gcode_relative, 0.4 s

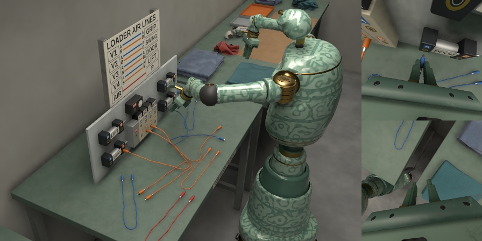R 400 -337 224, 15 15 -98, 71 -71 0, 26. L 608 200 100, 57 -1 -82, 0 -100 1, 11. Base. Camera -201 1751 1234, 36 -74 -57, -89 -45 1

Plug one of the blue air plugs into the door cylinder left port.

T2 G91 G1 X13.4 Y-2.1 Z-1.8 A0.0 B0.0 C0.0 S6.9
